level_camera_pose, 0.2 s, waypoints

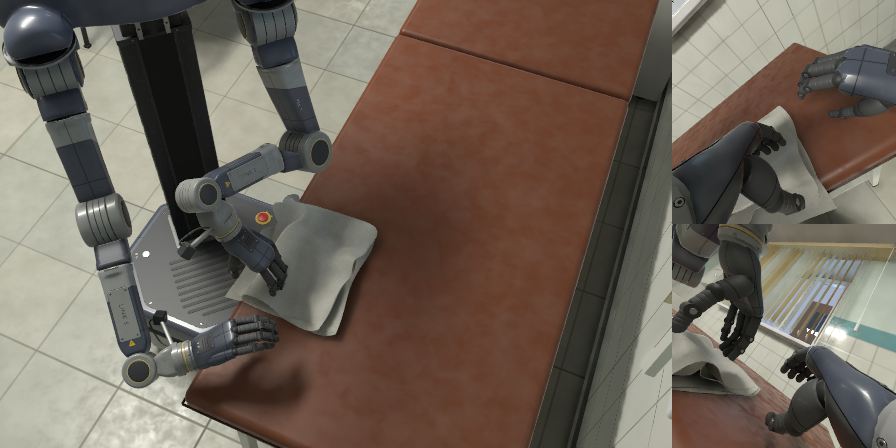R -142 1316 650, 82 53 22, 51 -85 14, 60, tips 15 9 124, 21 84 125, 4 84 125, -13 85 122, -28 87 109. L -164 1313 774, -2 100 -4, -91 0 40, 75, tips 15 -2 125, 21 -92 126, 4 -92 125, -13 -93 121, -28 -93 108. Camera 2073, 0 82 57, 100 0 0
R465829412582553522551415514060t500500500i500500500m500500500r500500500l500500500 L459828444498600496409500540075t500500500i500500500m500500500r500500500l500500500

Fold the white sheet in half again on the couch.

Rl500499500 L459828444498600496409500541076l500499500
